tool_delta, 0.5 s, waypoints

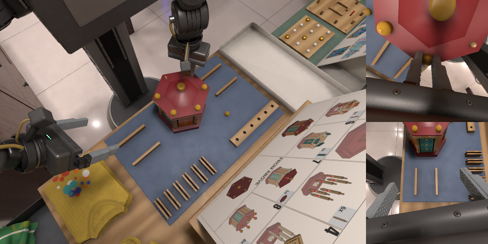R -208 435 135, 50 74 45, 78 -15 -61, 109. L 11 534 385, 0 100 -2, -94 0 34, 17. Base. Camera 703, -1 93 36, 100 1 0

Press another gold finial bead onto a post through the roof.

R500500500 L500500495500500500499 B500500500
